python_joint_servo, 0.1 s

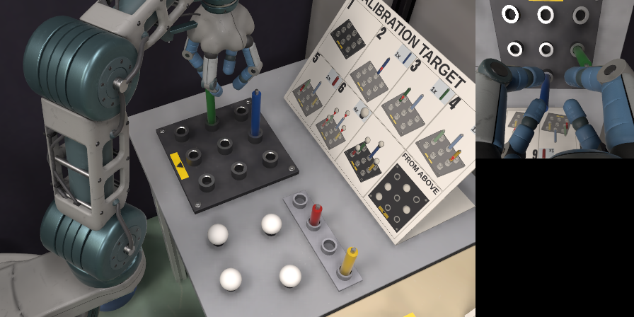R joints 63 -35 8 87 0 85 -10, 455 -318 197, 0 0 -100, 95 -31 0, 39, tips 0 -29 157, 29 0 157, 0 29 157, -29 0 157. Torso joints 533. Base. Camera -207 -368 823, 60 2 -80, 3 -100 -1
arm.servo_j([1.100, -0.612, 0.143, 1.518, 0.003, 1.480, -0.179])
arm.gripper.move(0.039)
arm.move_thumb(0.000, -0.029, 0.157)
arm.move_index(0.029, 0.000, 0.157)
arm.move_middle(0.000, 0.029, 0.157)
arm.move_ring(-0.029, 0.000, 0.157)
torso.move(0.533)
base.move(0.000, 0.000, 0.000)

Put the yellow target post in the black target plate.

arm.servo_j([1.162, -0.599, 0.113, 1.556, 0.009, 1.474, -0.259])
arm.move_thumb(0.000, -0.030, 0.157)
